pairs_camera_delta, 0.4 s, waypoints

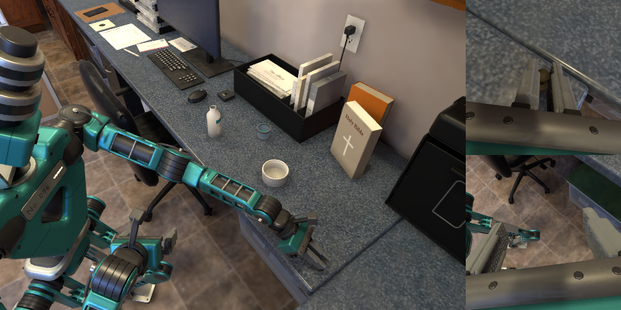R -193 191 740, 5 -9 99, 100 -1 -5, 94. L 238 286 837, 71 69 14, -49 63 -60, 15. Camera 837, -1 -69 -72

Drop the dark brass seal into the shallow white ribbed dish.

R: position x=+0 y=+0 z=+0 | L: position x=-3 y=-35 z=-15 rotation rx=+0.0 ry=-0.6 rz=-0.2 grip=-14
